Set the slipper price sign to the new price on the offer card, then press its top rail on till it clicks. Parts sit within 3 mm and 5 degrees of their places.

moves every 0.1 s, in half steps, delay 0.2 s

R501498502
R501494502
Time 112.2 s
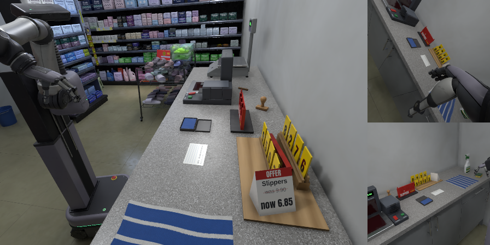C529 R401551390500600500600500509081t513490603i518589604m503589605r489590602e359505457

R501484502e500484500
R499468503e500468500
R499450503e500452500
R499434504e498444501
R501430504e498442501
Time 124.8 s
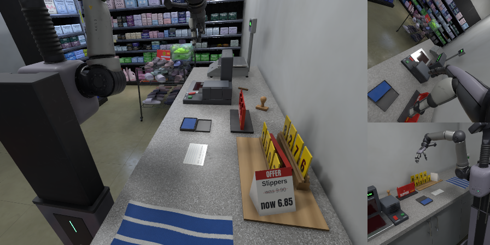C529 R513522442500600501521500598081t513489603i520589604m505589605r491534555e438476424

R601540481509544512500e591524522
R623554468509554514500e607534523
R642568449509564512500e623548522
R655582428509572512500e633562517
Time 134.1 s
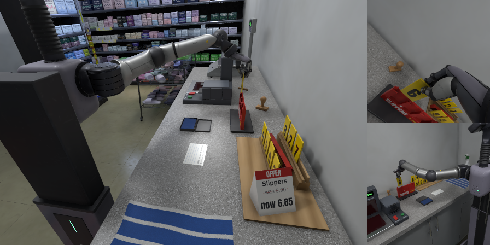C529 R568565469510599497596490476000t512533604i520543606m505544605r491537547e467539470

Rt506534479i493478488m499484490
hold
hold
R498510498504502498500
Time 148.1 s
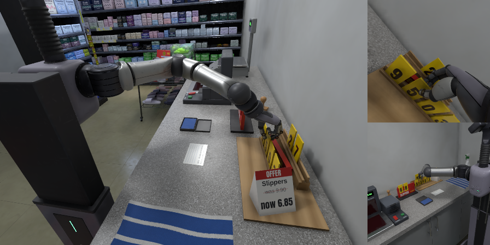C529 R571598389510599498598489482008t513530605i519552605m505550606r492534555e493544445

Ri500495500m500494499
Rt500501499i500495500m500500499
R498498500t501511497i500497499m500495498
R498496500t503526489i498491496m499489494r500500498
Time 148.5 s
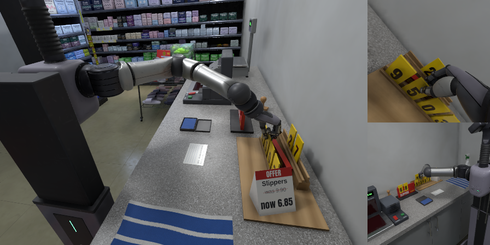C529 R571598389510599498598489482001t513533606i520547606m506546606r492534555e493544445

R498490500t505537479i497485492m498482490
R498470500t505539475i496482490m497480487r500500497
R498446502i494482490m497479487
R498418502t505539476r500500498e498478504
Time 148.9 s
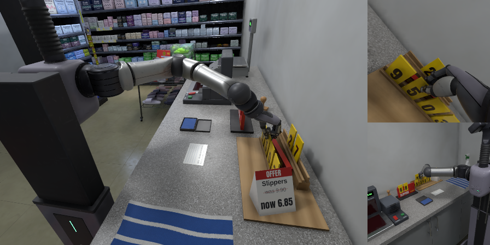C529 R571597389510599498598490482000t513536605i523546605m506546606r492534554e493544445

R498396502r500500498e496472504
R496386508r500500498e494468506
R493384520e491464510
R490390547500502500500r500500498e479470527
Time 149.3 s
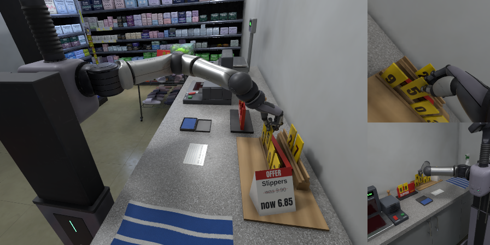C529 R571585389510599498598489482000t513536605i521546605m506546606r492534551e492539446

R486402573500504500500e466476544
R481428605500506500500e451490562
R476452629500506500500r500501498e436500575
R473472645500506500500e430516578
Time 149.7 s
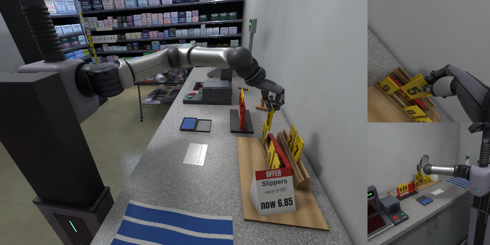C529 R570569396510599498598489481000t513536605i521546605m506546606r492534549e488535452

R473484651500506500500e422520576
R473490651500506500500e425524566
R473494645500506500500t506538476r500501500e429522556
R478504619500506500500e444524541
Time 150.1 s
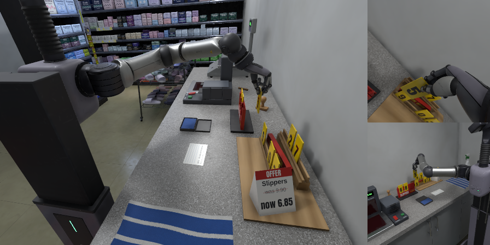C529 R566564418510599497597489478000t513536605i521546605m506546606r492535547e476538464

R482512589e457522530
R489514553e477516515
Re490512506
R496504508502500502500
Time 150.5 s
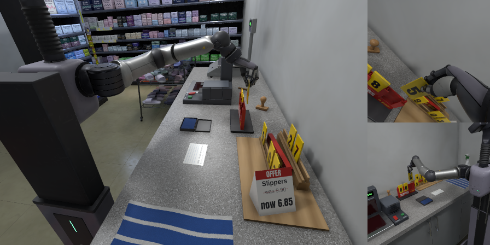C529 R563565437510599497596489475000t513536605i521546605m506546606r492536547e467541469

hold
hold
hold
hold
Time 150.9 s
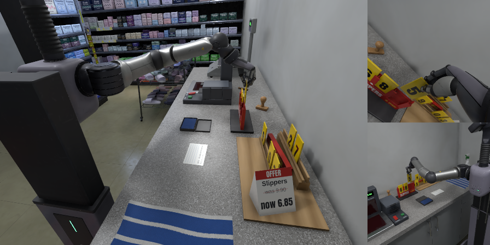C529 R562566439510600497596490475000t513536605i521546605m506546606r492536547e467542469

hold
R494510500496496500500
R492522500494490500500
R492530500
R494530498496494500500
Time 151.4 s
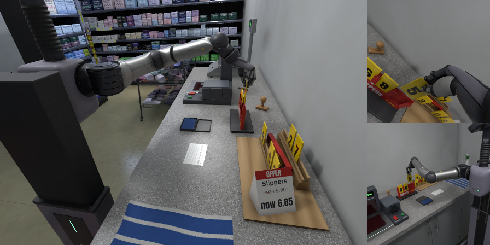C529 R562567439509600496597490476000t513536605i521546605m506546606r492536547e467542470

R496534498
R496540498t507538476i495481490
R498552500e498528500
R498564500e496536500
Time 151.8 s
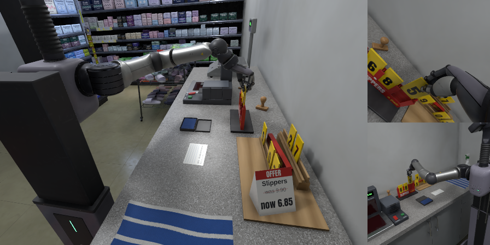C529 R561573439509599495597490479000t513536605i520546605m506546606r492536547e466545470

R498566500e494538500
R498560498e498532498
R498540498
R498522498
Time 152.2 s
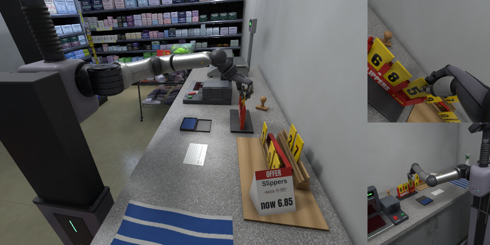C529 R561583439509599495597490479000t513536605i519546605m506546606r492536547e465550470

hold
hold
hold
hold
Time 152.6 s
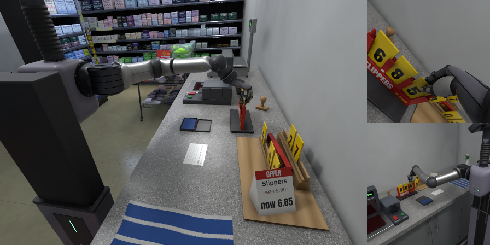C529 R561586439509599495597490479000t513536605i518546605m506546606r492536547e465551470

R498498500t505530484i498485493m498484491
R498500500t502511496i500495498m499494497
Rt500499500i500501500m500501500
Rt500498500i500502500m500502500
Rt500497500i500503500m500503500
R498492498t500497500i500504500m500504500
R500474494t500488499i500511500m500509499r500499504
R503454484t500490499i501508500m500507499
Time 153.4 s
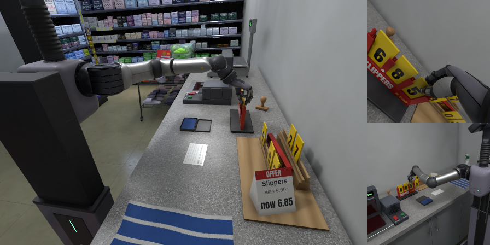C529 R561586439509599495597490479004t513532605i519549605m506549606r492536547e465551470

R516452451500496494500i501503500r500499505e531478484
R530466416499492488500m500501500r500499504e549488472
R542492386499490482500r500499504e562506459
R548516369499488480500e573520444
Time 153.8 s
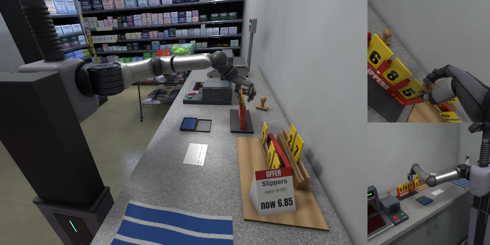C529 R563580435510599495597489480022t513523604i520557605m506557605r492535552e469548469

R549532363499488478500
R549540361499488478500
R547546366499488476500
R544554376499488478500
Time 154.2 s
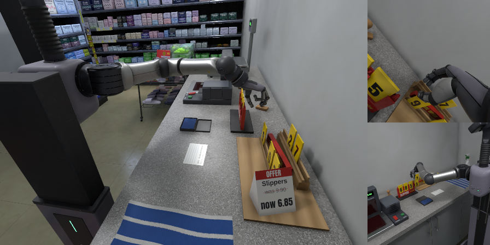C529 R571583416521598496597479486022t513522604i520556605m506557605r492534555e480551459

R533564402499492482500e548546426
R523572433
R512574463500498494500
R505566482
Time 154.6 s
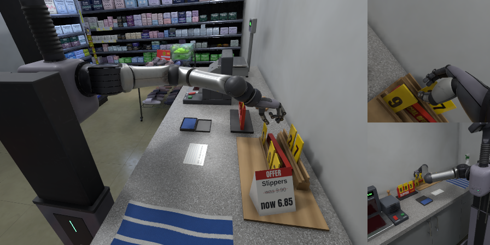C529 R579592398531595497595469492022t513522604i520556605m506557605r492534555e489558448

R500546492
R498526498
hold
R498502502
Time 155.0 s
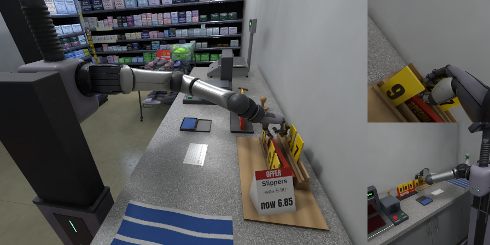C529 R580602394533595497594467493022t513522604i520556605m506557605r492534555e490561445

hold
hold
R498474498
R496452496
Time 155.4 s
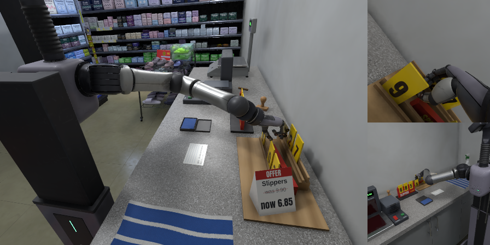C529 R580603394533595497594467493022t513522604i520556605m506557605r492534555e490562445

R493430488
R489424483500500504500
R489434477503500516500
R491450472504500532500
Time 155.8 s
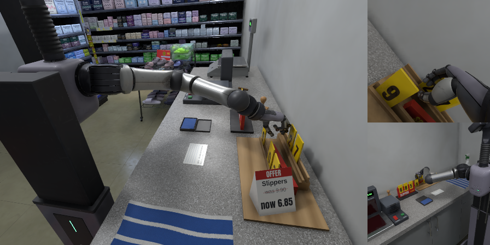C529 R580594393532595497594468493022t513522604i520556605m506557605r492534555e491558445

R493466470506500542500e533468448
R492482468504500546500
R488500467504502540500
R486518469502502532500
